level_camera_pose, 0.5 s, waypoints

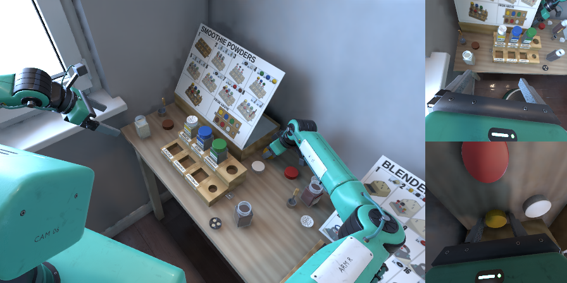R 240 804 658, -26 91 31, -77 0 -64, 58. L -293 557 570, 52 79 33, 53 0 -85, 110. Base. Camera 1624, 2 75 66, 100 -2 0
R560701414474591531423500436058 L427639393552579533553500415110 B500500500

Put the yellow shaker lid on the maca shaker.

R560701414474591531423500436049
